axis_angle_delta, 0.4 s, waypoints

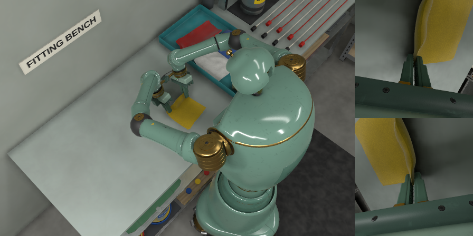R 498 -62 784, -41 12 -90, 91 0 -42, 5. L 499 58 785, -41 -11 -90, -91 1 41, 5. Base. Camera -161 704 2330, 34 -36 -87, -72 -69 1

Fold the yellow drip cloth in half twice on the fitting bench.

right position: 0.1 -0.1 -0.1; rotation: 0.46 -0.51 -0.73 0.4; gripper: 0.8
left position: 0.2 0.1 -0.1; rotation: -0.85 -0.53 0.01 0.5; gripper: 0.7
base: 0.0 0.0 0.0
